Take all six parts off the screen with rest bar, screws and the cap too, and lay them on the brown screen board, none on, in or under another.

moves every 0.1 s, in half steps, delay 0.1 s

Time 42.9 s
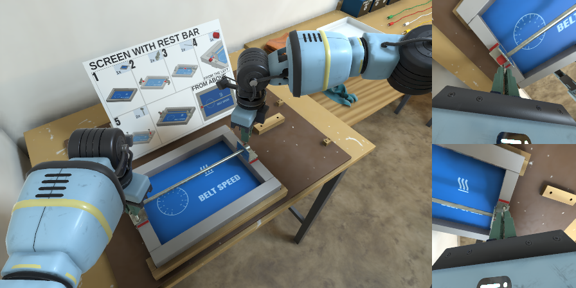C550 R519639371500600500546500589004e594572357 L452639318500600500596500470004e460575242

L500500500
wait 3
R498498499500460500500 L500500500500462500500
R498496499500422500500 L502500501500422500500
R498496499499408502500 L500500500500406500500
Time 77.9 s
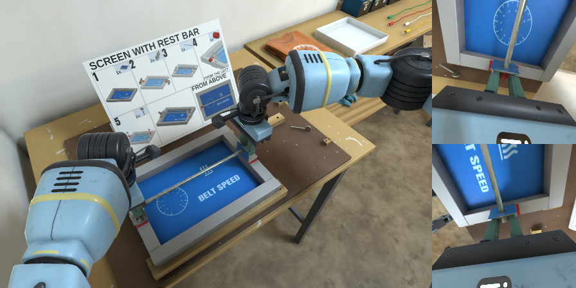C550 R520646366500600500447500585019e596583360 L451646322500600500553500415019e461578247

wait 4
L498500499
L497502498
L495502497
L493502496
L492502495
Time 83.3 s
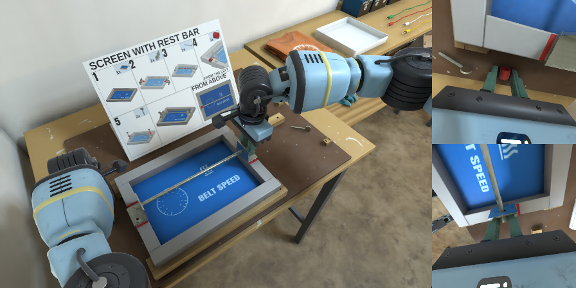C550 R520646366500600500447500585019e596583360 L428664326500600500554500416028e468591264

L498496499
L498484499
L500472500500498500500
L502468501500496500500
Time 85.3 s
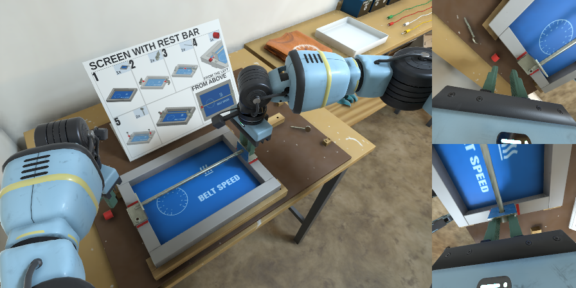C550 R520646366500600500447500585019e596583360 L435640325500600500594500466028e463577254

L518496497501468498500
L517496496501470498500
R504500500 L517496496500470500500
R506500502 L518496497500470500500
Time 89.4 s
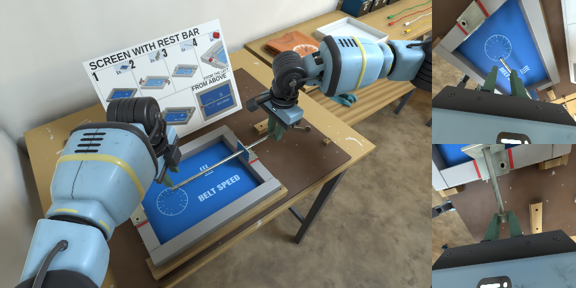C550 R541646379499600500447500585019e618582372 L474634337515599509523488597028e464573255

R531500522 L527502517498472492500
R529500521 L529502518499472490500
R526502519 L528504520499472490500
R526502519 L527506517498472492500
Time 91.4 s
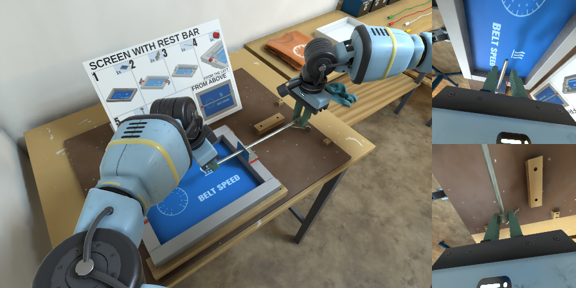C550 R561646392500600500447500585019e636582376 L496640351529594518447500585028e468576266

L500524500
L500526500
L500524500
L500514500
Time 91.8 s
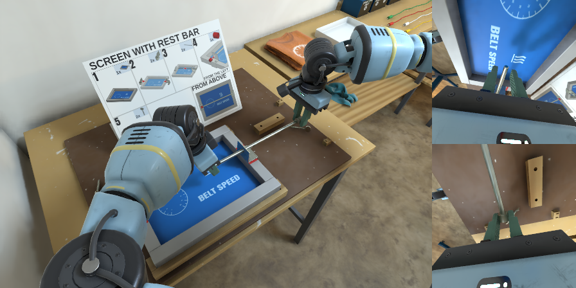C550 R561646392500600500447500585019e636582376 L496645351529594518447501585028e469579266

hold
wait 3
L500500500500500500472
hold
hold
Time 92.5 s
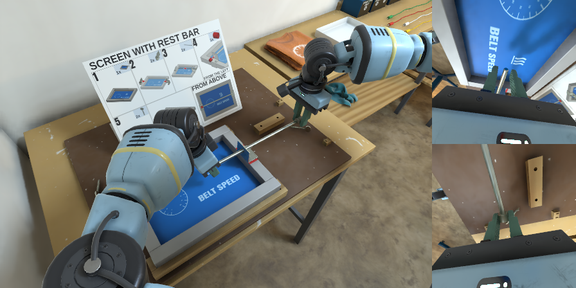C550 R561646392500600500447500585019e636582376 L496647351529594518447500585019e469580266

hold
hold
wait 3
R500500500500500500515
R500500500500500500511
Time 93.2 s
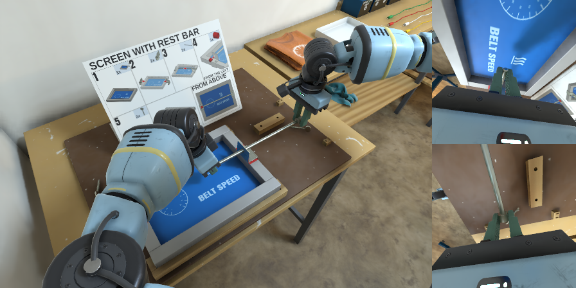C550 R561646392500600500447500585020e636582376 L496647351529594518447500585009e469580266

hold
hold
R493502496
R483502489e482494498
R472500480
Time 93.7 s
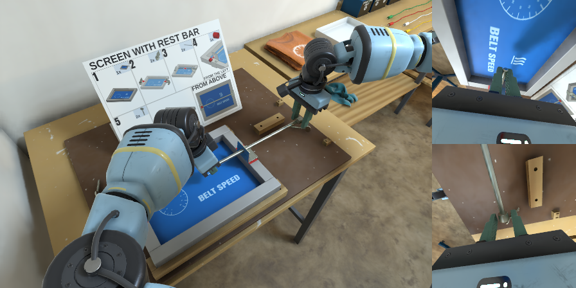C550 R561646392500600500447500585030e636582376 L496646351529594518447500585009e469580266

R466498476
R459498474
R453500473
R453500470
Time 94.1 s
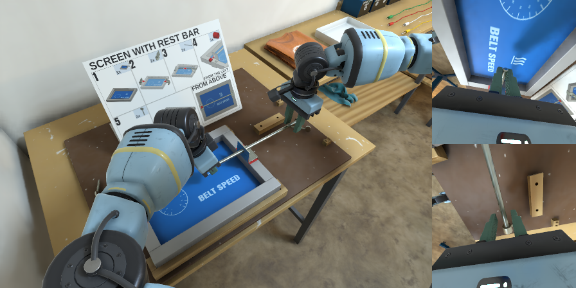C550 R554646387500600500447500585030e629581375 L496646351529594518447500585009e469580266

R453500470
R453500470
R453500470
R454500471
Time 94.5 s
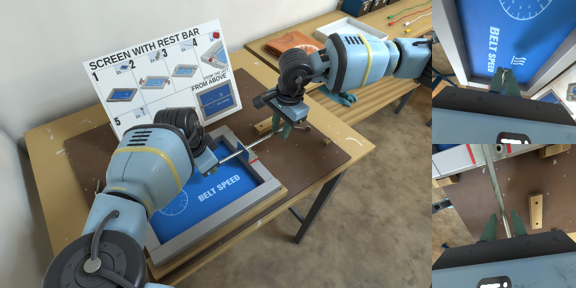C550 R543646381500600500447500585030e620582372 L496646351529594518447500585009e469580266

R458500473
R460500477
R465502480
R476502485
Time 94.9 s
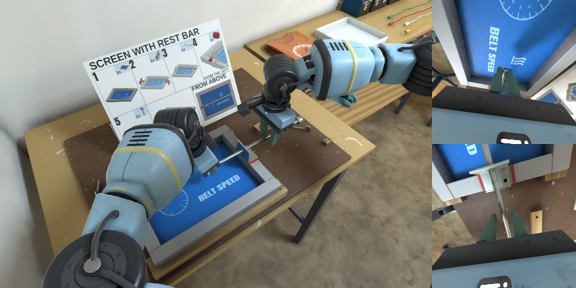C550 R534646375500600500447500585030e611582369 L496646351529594518447500585009e469580266

R490500494
hold
R500500500
hold
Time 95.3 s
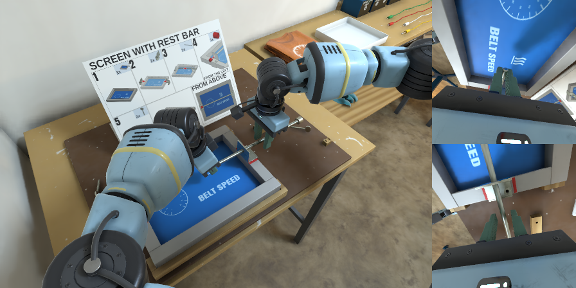C550 R531646373500600500447500585030e608583367 L496646351529594518447500585009e469580266

R500500500
R501496503
hold
hold
hold
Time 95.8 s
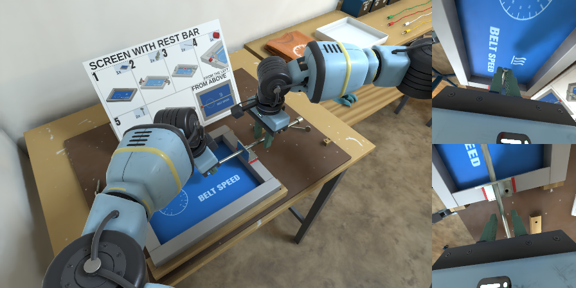C550 R531646373500600500447500585030e608582367 L496647351529594518447500585009e469580266

R500500500500500500470
hold
hold
hold
hold
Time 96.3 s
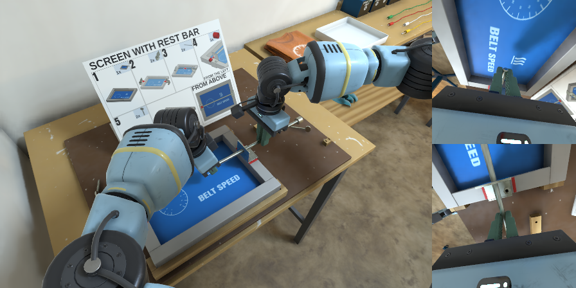C550 R531646373500600500447500585009e608582367 L496647351529594518447500585009e469580266

hold
hold
hold
L500500500501500498519
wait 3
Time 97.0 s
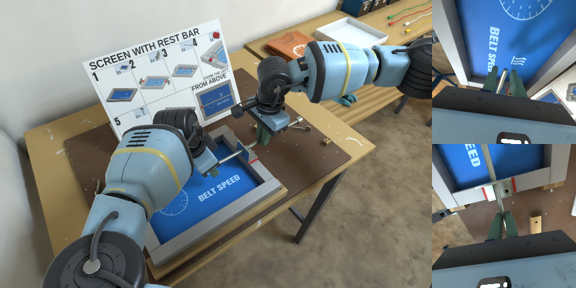C550 R531646373499600500447500585009e608582367 L496647351529594518447500585028e469580266

L497496498
L492486495501502503500
L489478491501506503500
L486476489501508503500
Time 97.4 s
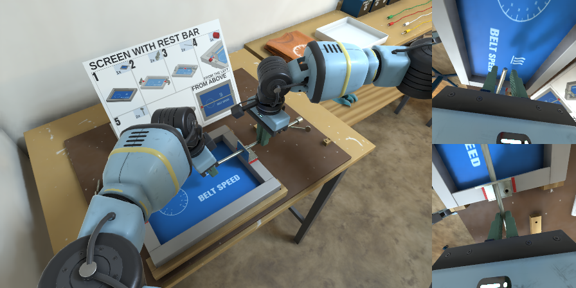C550 R531646373499600500447500585009e608582367 L495645350529594518448500585028e468579265

R504498500 L483478489502510504500
R510498504 L483480489502512504500
R514498509 L481484488502514504500e495486490
R515498510 L480488487503516507500
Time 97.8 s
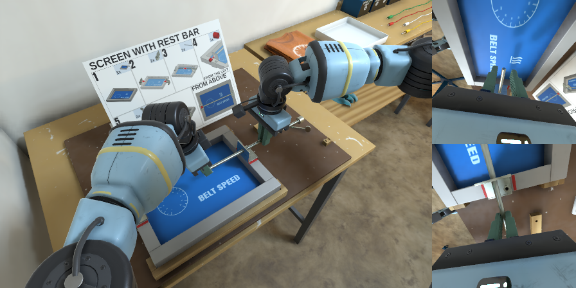C550 R532646374500600500447500585009e609582368 L491640348528595517455497589028e467577263

R518498509 L476488485504520509500
R519498512 L474488481504524509500
R520500513 L471488482504528509500
R523500512 L471488482503530511500
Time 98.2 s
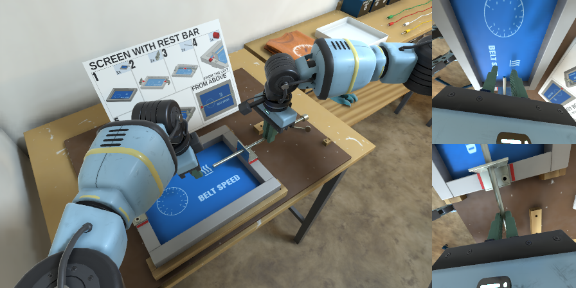C550 R536646376500600500447500585009e612582370 L486637344524596515470492595028e466575260

R525500513 L468490483503532511500
R525500513 L470490481501534513500
R524500515 L470494481501536513500
R524498515 L468496483503536511500
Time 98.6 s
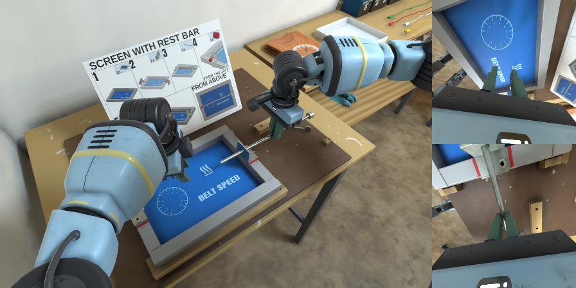C550 R541646379499600500447500585009e617582372 L479635340519597512495489599028e465573257

R525498516 L466496483503536511500
R528498515 L467496481501534510500
R528498515 L471498479501532510500
R527498517 L472500480501532510500
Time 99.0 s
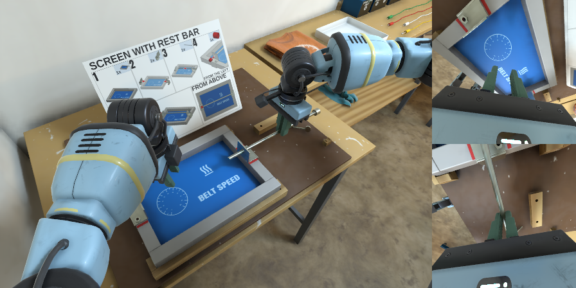C550 R547646382500600500447500585009e623582373 L472634336514599508522488597028e464573255

R525498516 L472500480499532509500
R525498516 L471502482499532509500
R524500515 L473504483499532509500
R524500515e518492505 L476504482498532506500
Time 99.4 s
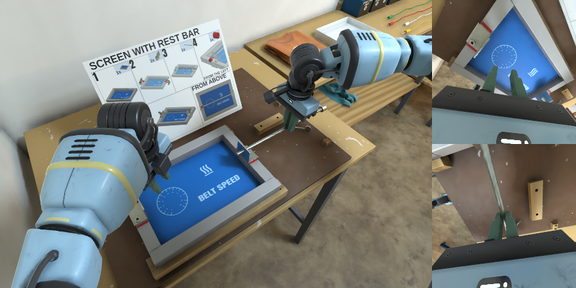C550 R553646386500600500447500585009e628582375 L466635332509599506546491588028e463573252

R522500514 L474504481498532506500
R520498513 L474506481497532508500
R519498512 L474508481497532508500
R517500511 L473506483498534506500e497494489
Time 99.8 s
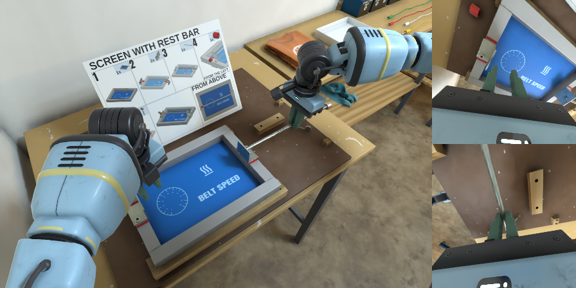C550 R557646389499600500447500585009e632581376 L461636328505600502566495575028e462573250

R515498510 L473506483498534506500
R516498508 L473508483498532506500
R513498506 L481508486497524505500
L491504492498512503500
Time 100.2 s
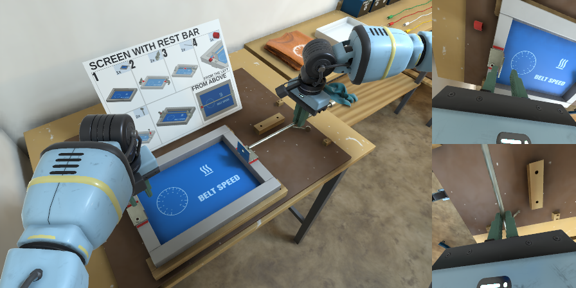C550 R561646391500600500447500585009e636581376 L455637324501600500582499557028e461573248

hold
L500500500500500500500
hold
R497498501500508500500
R497498501500520500500
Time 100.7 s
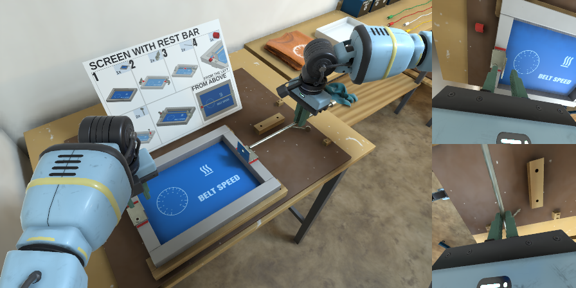C550 R561646391500600500447500585009e636581376 L455638324500600500584500554028e461573248

R496500500500528500500
R496500500500530500500
R494498498500530500500
R493498496500530500500
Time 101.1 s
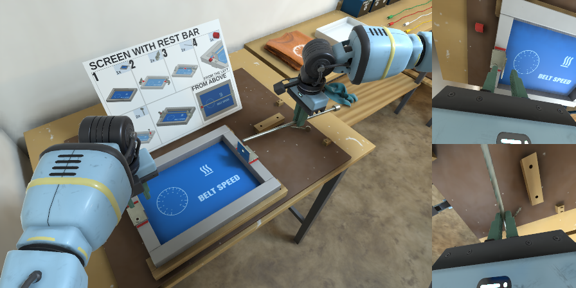C550 R560646391500600500463500593009e635581376 L455638324500600500584500554028e461573248

R492498495500528500500
R490498496500528500500
R489498495500530500500
R487500494500530500500
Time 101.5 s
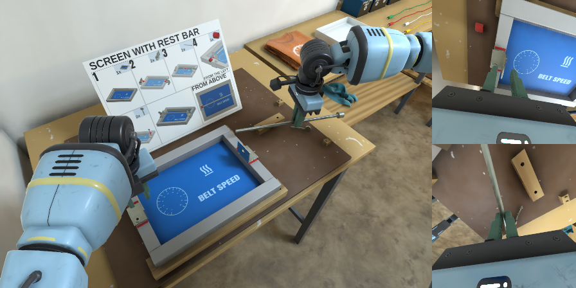C550 R558646390500600500484500599009e634581376 L455638324500600500584500554028e461573248

R486500496500530500500
R485502493500530500500
R483502489500532500500
R480502487500534500500
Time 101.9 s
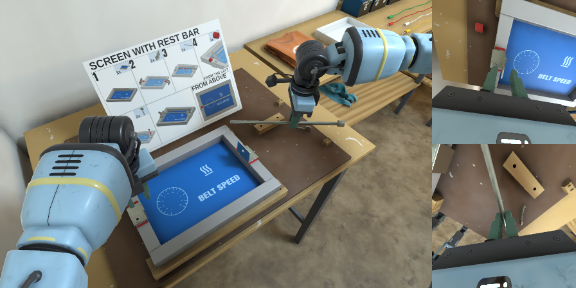C550 R555646389500600500508500600009e631582376 L455638324500600500584500554028e461573248

R475502487500534500500
R472504485500534500500
R472506485500532500500
R471508486500530500500
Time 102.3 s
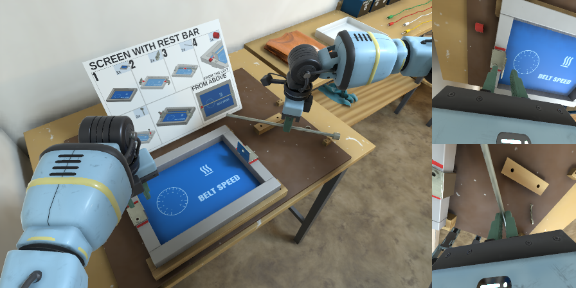C550 R550647386500600500533500594009e626582374 L455638324500600500584500554028e461573248

R474508486500528500500
R476508485500524500500
R481508488500518500500
R486510491500514500500
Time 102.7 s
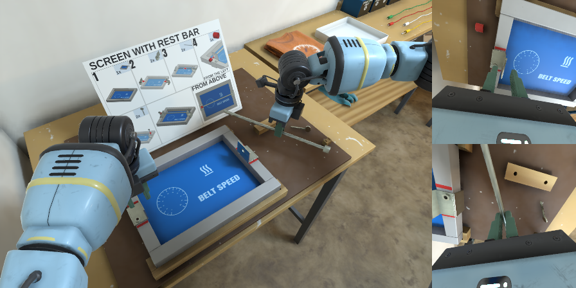C550 R544649383500600500552500585009e620584373 L455638324500600500584500554028e461573248

R492514495500510500500
R492520497500508500500
R491524499500506500500
R494524498502506501500e489506495
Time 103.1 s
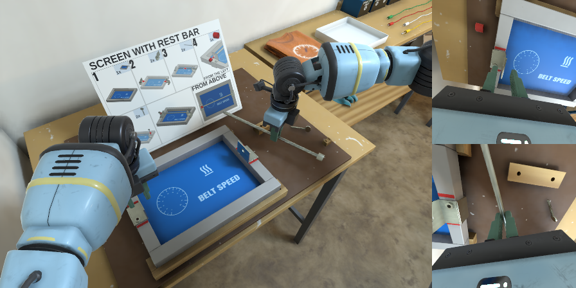C550 R542653382500600500559500580009e618586371 L455638324500600500584500554028e461573248

R495524497502504501500
R495522497500504500500 L500500500
R497524498
R499518502
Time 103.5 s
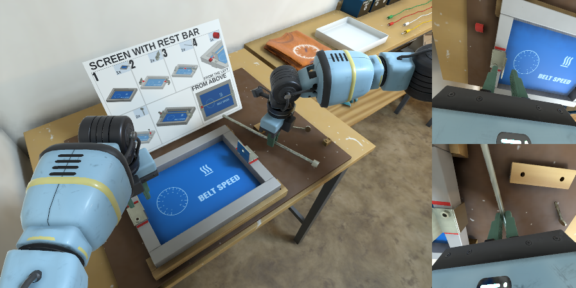C550 R541658381500600500562500578009e616588370 L455638324500600500584500554028e461573248

R500514500
R500514500
R500514500
R500512500
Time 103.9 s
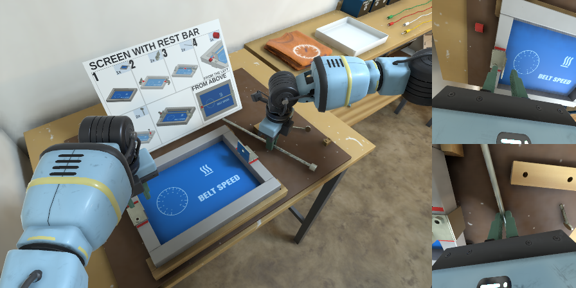C550 R541662382500600500563500578009e615590370 L455638324500600500584500554028e461573248

R500506500
hold
hold
hold
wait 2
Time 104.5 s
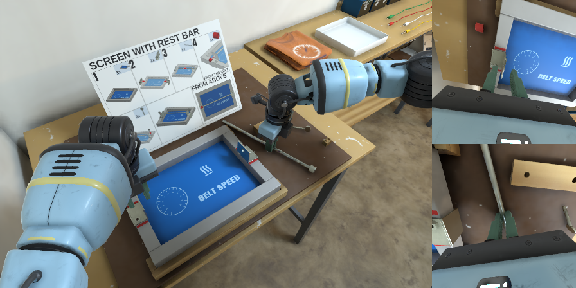C550 R541664382500600500563500578009e615591369 L455638324500600500584500554028e461573248

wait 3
R501500498
R501502498
hold
R500502500
hold
hold
R500502500500500500515
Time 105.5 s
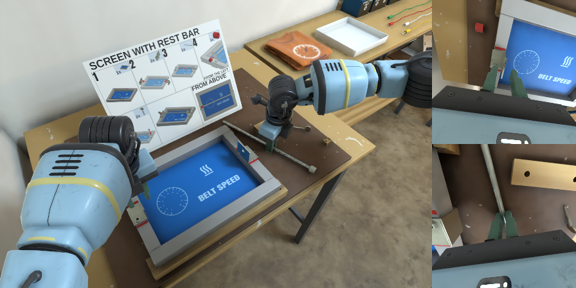C550 R541664381500600500563500578009e615591369 L455638324500600500584500554028e461573248

R500502500500500500511
hold
hold
hold
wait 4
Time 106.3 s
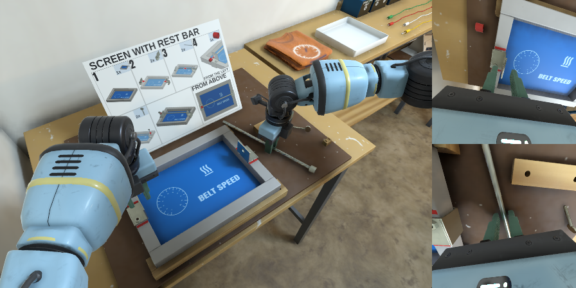C550 R541664381500600500563500578020e615591369 L455638324500600500584500554028e461573248

hold
R501488503500500500508
R501476503
R499468502
R499470497
R499470497500502500500
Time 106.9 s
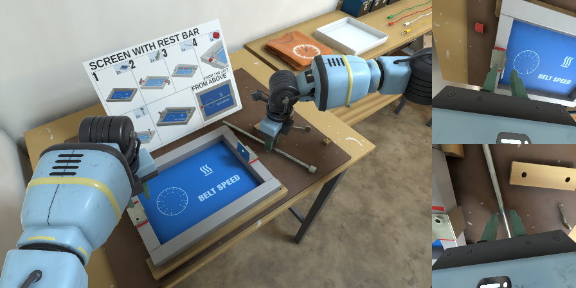C550 R541660382500600500563500578028e615589370 L455638324500600500584500554028e461573248

R500470500
R500470500500502500500
R498468496500504500500
R490464494500506500500
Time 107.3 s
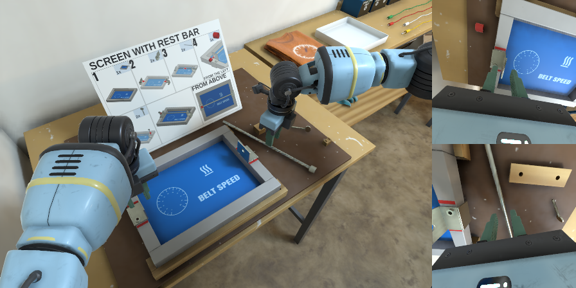C550 R541654381500600500564500577028e616586371 L455638324500600500584500554028e461573248

R485460490500506500500
R480462487500508500500
R477464483500510500500
R475468480500512500500
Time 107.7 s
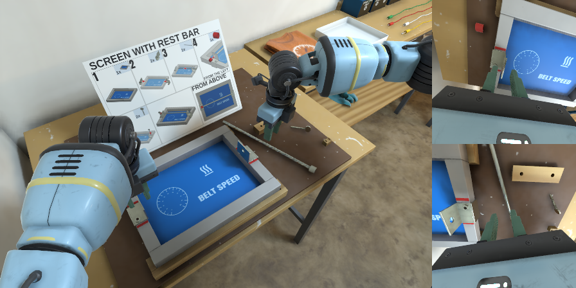C550 R538645379500600500567500574028e614582370 L455638324500600500584500554028e461573248

R475470480500512500500
R472476480500512500500
R470482481500512500500
R468490480498510499500
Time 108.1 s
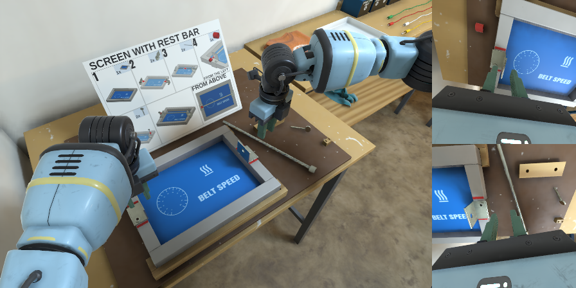C550 R532639375500600500574500568028e609579368 L455638324500600500584500554028e461573248

R469494478500510500500
R468498475500512500500
R468500473500512500500
R465502473500510500500
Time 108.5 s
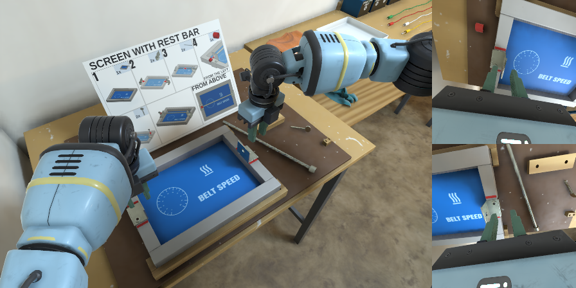C550 R525637370500600500579500561028e602578364 L455638324500600500584500554028e461573248

R466502476500510500500
R471500482500508500500 L497506501
R480500487500506500500 L497512501
R491502492 L497516501
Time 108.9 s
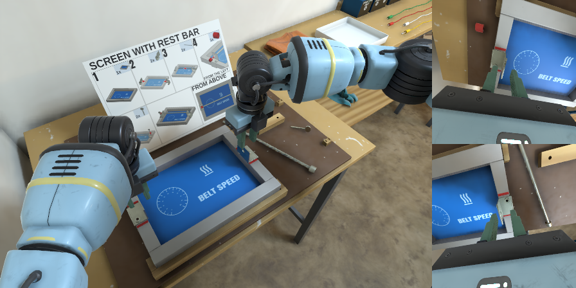C550 R518638365500600500583500555028e595579359 L454638324500600500584500554028e461573248

R498506496 L500518500
R500514500 L500522500
R500518500 L500524500
R501522498 L497522501
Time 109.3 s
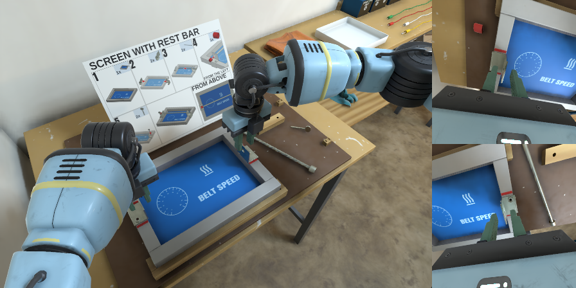C550 R517639364500600500584500554028e594579357 L454642324500600500584500554028e461575248

R501524498 L499518502
R500528500 L500516500
R499530502 L501514498
R500520500
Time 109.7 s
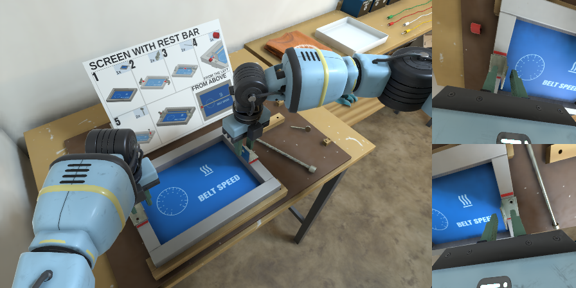C550 R517644364500600500584500554028e594582357 L454646324500600500584500554028e462577249

R500506500
hold
hold
hold
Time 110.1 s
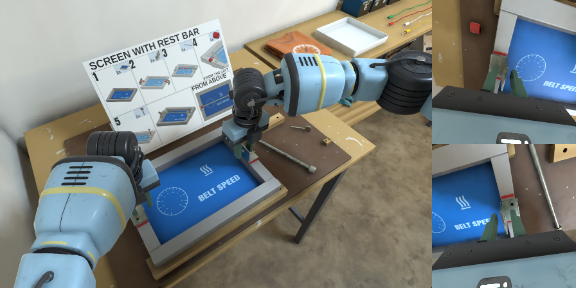C550 R517647364500600500584500554028e593583357 L454647324500600500584500554028e462577249

hold
R500502500
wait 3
R500500500500500500472 L500500500500500500472
hold
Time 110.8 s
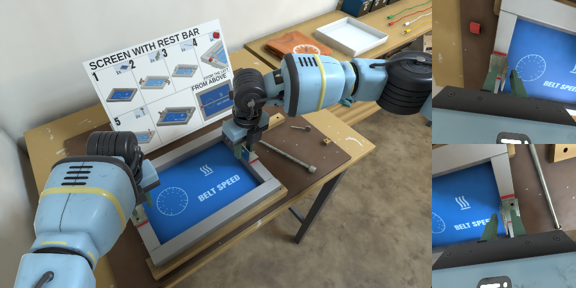C550 R517647364500600500584500554027e593584357 L454647324500600500584500554028e462577249

hold
hold
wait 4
R502500501 L498500499
R503500502 L495500497
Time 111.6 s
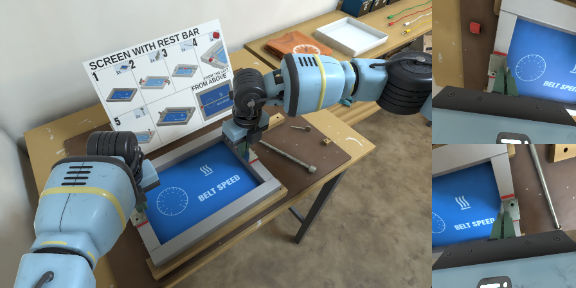C550 R517647364500600500584500554003e593584357 L454647324500600500584500554003e462577249

R505500503 L493500496
R506500506 L492500497
R506500506 L492500497
R507498504 L493500496
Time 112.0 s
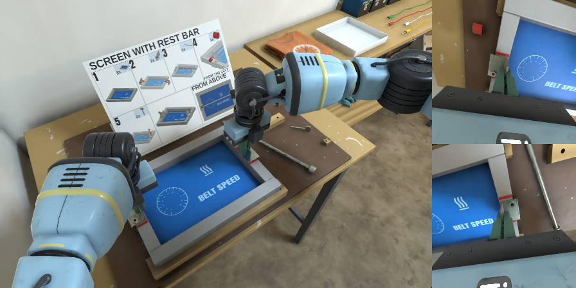C550 R518647365500600500584500554003e594584358 L453647323500600500584500554003e461577248

R508498503 L495500497
R508498503 L495500497
hold
hold
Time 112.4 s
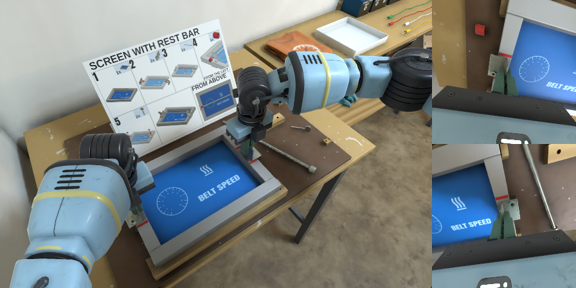C550 R520647366500600500584500554003e596583359 L451647323500600500584500554003e461577248

hold
hold
R505500503 L495500497
R512500507 L488500493
R515500510 L485500490
